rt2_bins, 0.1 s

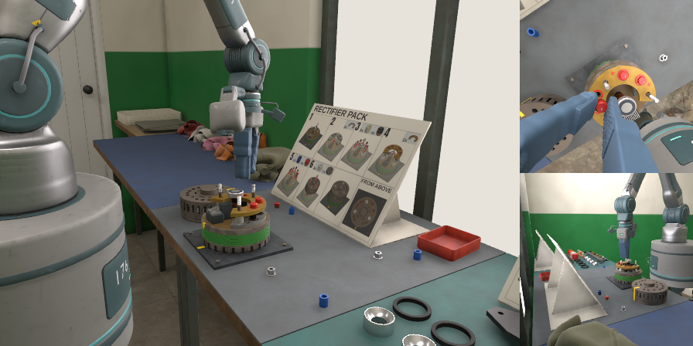R 386 244 151, -4 -12 -99, -42 -90 12, 14. Camera 328 -632 399, 10 96 -27, 99 -11 0

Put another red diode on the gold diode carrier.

0 128 129 127 128 128 128 228
